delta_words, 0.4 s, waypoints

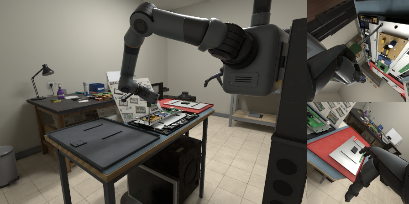R 504 187 1373, 0 100 0, -83 0 55, 96, tips 17 -26 116, 31 121 114, 6 122 115, -20 122 111. L 8 198 972, 40 23 89, -79 -41 46, 0, tips 23 -36 94, 25 -45 67, 6 -37 65, -13 -39 60. Base. Camera 370, 0 22 98, 100 1 0

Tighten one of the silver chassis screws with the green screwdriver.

R up 1 tipaway 0t500497498i500500501m500500500r500500500 L right 16 down 2 near 14 tipaway 1 cw 19t500499500i500499497m500494501r500504498 B500500500
